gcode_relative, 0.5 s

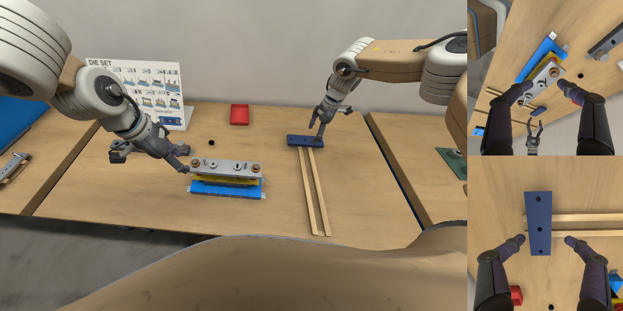R 480 -412 96, -1 1 -100, -96 29 1, 66, tips 0 -42 146, 0 41 146. L 334 96 234, 10 -26 -96, 90 44 -3, 40, tips 0 28 146, 0 -28 147. Base. Head -9 56. Camera 90 -12 597, 54 -8 -83, -15 -99 0

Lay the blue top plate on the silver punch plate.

T1 G91 G1 X11.2 Y0.5 Z-25.0 A-0.3 B0.2 C2.0 S66.2
T2 G91 G1 X-2.4 Y70.9 Z1.5 A3.0 B1.8 C4.0 S39.8
